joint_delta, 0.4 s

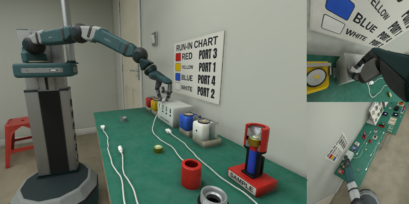R joints -54 76 40 27 3, 506 652 905, -2 2 -100, 61 79 1, 7, tips 15 30 124, 16 59 125, 7 44 66. Torso joints 707. Base. Camera 1272 363 1060, -94 28 -21, 29 96 -1

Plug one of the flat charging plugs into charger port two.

R508472570439678496t500503499i500497499m500500501 B500500500
